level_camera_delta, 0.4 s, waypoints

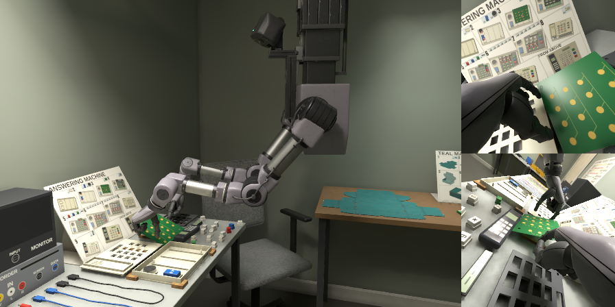R -247 500 1501, -3 100 -7, -48 -7 -87, 0, tips 33 78 94, 27 112 121, 5 40 64, -11 37 59, -27 36 54. L -322 493 1281, 4 98 17, 97 0 -22, 43, tips 15 -7 126, 24 -86 127, 5 -44 71, -11 -40 62, -27 -38 57. Base. Camera 543, 0 14 99, 100 1 0

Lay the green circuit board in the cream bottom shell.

R500500499501501500500t500501501i501503499m500500500r500500500l500500500 L500500500500500501515t500508499i502486497m500500504r500500504l500500503 B491514500
